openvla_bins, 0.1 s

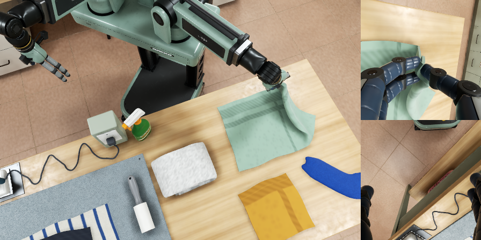R -488 -188 1006, 2 34 94, 91 38 -16, 126, tips 0 -75 146, 12 74 147, -12 74 147. L 394 -154 1103, 44 0 90, 80 -45 -39, 0, tips 0 8 143, 12 -8 144, -12 -7 144. Camera 2008, -2 -34 -94

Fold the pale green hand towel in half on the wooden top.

128 128 128 128 128 128 255 128 128 128 128 128 128 128 128 128 116 132 127 136 132 121 0 128 128 128 128 128 128 128 128 128
